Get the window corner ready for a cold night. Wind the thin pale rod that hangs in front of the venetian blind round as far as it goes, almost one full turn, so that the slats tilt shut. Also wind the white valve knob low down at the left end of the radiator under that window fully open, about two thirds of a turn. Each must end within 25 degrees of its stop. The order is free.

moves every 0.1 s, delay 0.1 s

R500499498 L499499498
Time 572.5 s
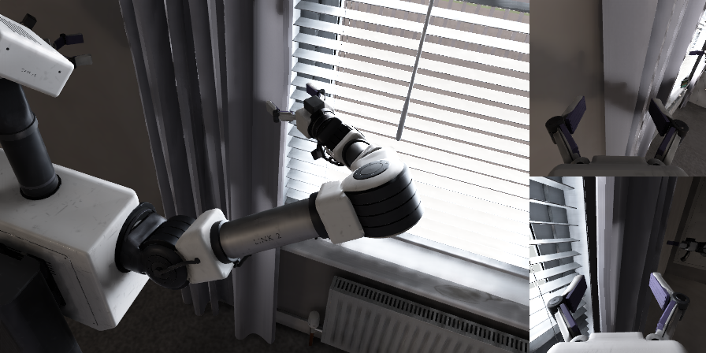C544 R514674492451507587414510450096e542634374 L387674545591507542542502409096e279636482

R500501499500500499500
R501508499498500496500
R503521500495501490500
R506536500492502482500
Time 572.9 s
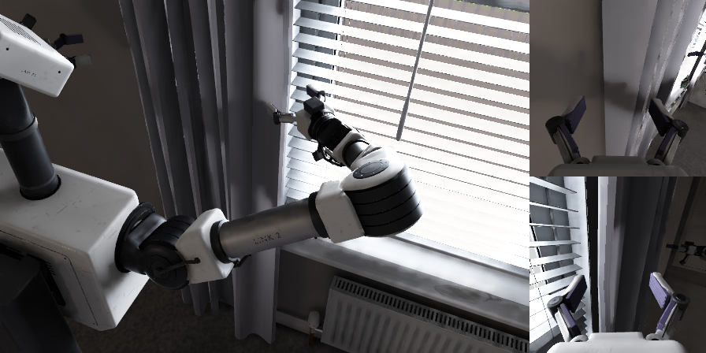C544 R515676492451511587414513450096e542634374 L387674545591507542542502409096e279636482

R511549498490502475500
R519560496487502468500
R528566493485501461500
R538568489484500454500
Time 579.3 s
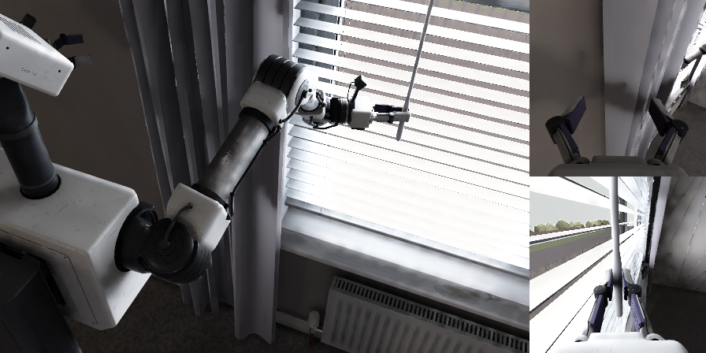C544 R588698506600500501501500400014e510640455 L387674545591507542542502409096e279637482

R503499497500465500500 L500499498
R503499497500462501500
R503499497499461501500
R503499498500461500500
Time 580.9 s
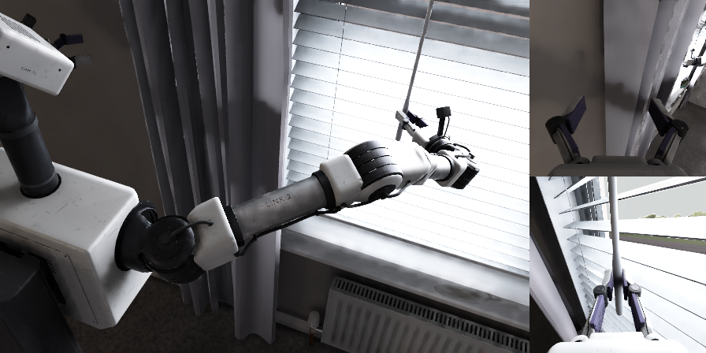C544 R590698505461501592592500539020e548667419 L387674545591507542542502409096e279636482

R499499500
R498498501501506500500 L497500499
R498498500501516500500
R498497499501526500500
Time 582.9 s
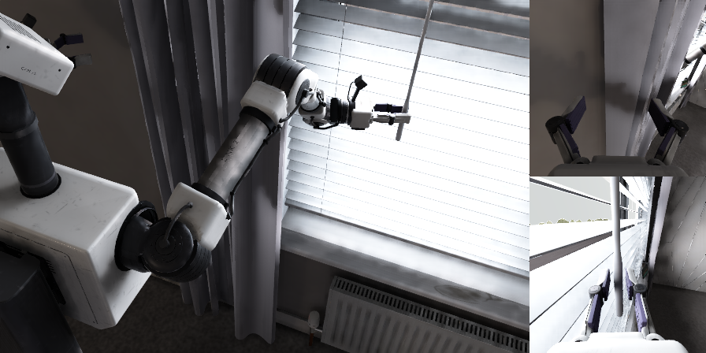C544 R588698507600501493493499400017e508643458 L387674545591507542542502409096e279636482

hold
R500498499
hold
hold
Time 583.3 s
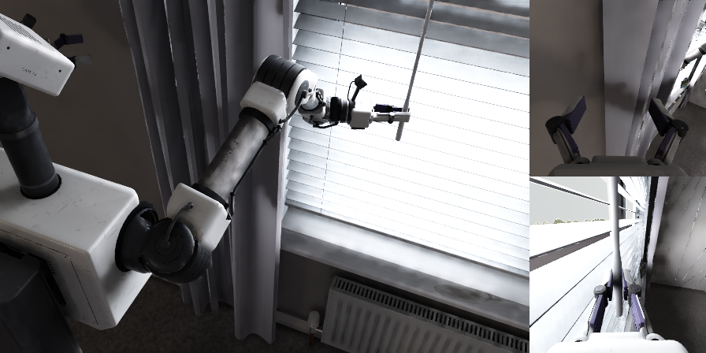C544 R588698506600501491491500400013e508644459 L387674545591507542542502409096e279636482

L499499498
hold
hold
R500498499500498499500
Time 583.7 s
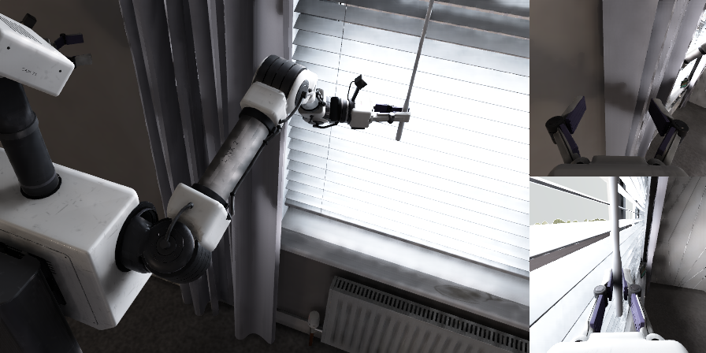C544 R588698506600501491491500400013e508644459 L387674545591507542542502409096e279636482

R500498498500490499500
R501498498500480499500
R501498497500471499500
R502498496500465500500
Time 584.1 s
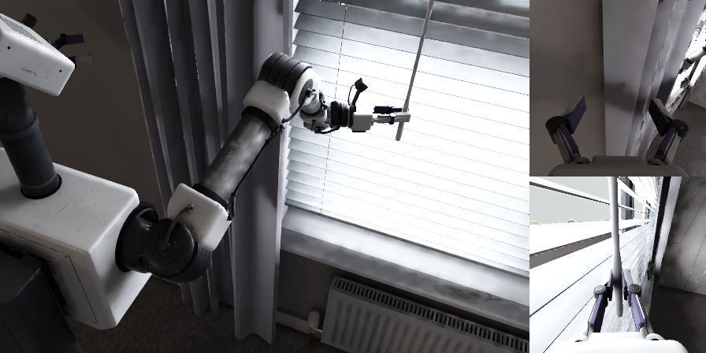C544 R588698506600500506506500400014e510640455 L387674545591507542542502409096e279636482

R502498496500462501500
R503498497499461500500 L499499498
R503498497500461500500
R503497498500462500500
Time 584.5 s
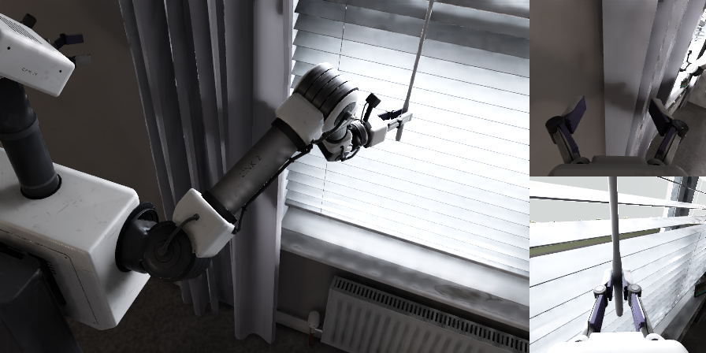C544 R588698506582500558558500418013e529634430 L387674545591507542542502409096e278637482

R502497498500463500500
R502497498501466500500 L500501501
R502496498501467499500
R503496498501468499500
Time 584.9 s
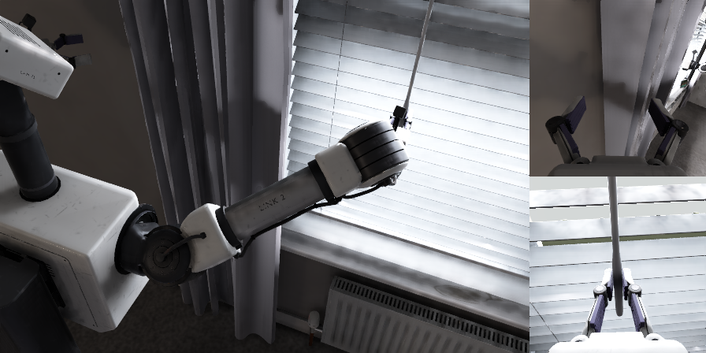C544 R589698506539500592592501461014e545643405 L387674544591507542542503409096e279636482

R504496498501467499500
R504496499501465499500
R504496499501467500500
R504496499501474500500
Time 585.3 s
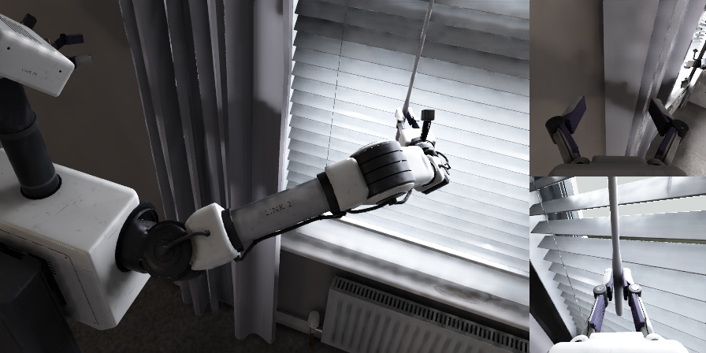C544 R589699506488501599599500512013e549653406 L387674545591507542542502409096e279636482

R503497498502484500516
R503497498502493500500
R501498498
R498499500
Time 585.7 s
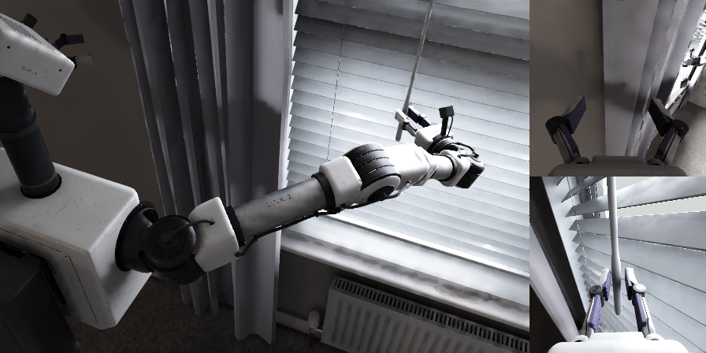C544 R590698505460501592592500540029e548667419 L387674545591507542541502409096e279636482

R498498501500506500500 L497500500
R499498501500517500500
R499498499501528500500
R497497497501536500500
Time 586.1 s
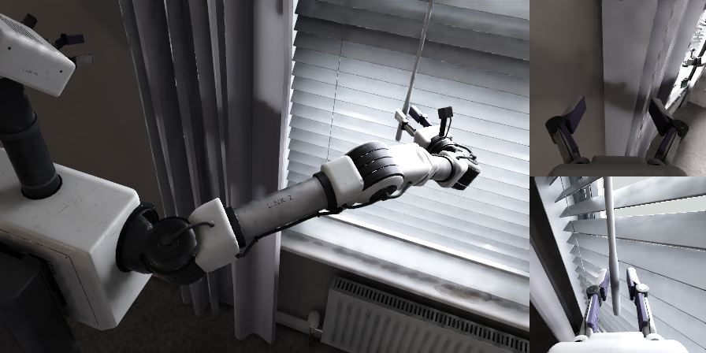C544 R591698506470500595595500530029e548661415 L387674545591507542542502409096e279636482

R495498497499539500500
R494500498498538500500
R495502500498536501500 L498500500
R498501501498536501500
